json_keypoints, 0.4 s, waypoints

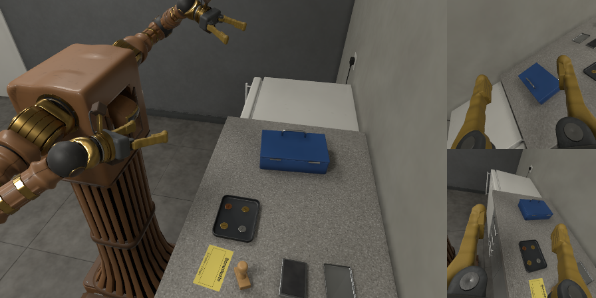R 318 -184 358, 37 89 -25, 93 -35 10, 100. L 439 312 449, 90 -31 -29, -35 -93 -11, 100. Camera 656 -759 814, -19 76 -63, 97 23 -1
{"right": {"points": [273.8, -291.3, 388.5, 262.0, -162.8, 351.8, 373.6, -205.0, 364.1]}, "left": {"points": [330.0, 348.7, 483.7, 417.4, 255.8, 442.2, 459.7, 367.4, 454.8]}}

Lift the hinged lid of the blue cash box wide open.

{"right": {"points": [273.7, -290.7, 297.8, 262.0, -162.3, 260.9, 373.6, -204.6, 273.4]}, "left": {"points": [329.9, 349.0, 392.2, 417.2, 255.9, 350.9, 459.6, 367.5, 363.3]}}
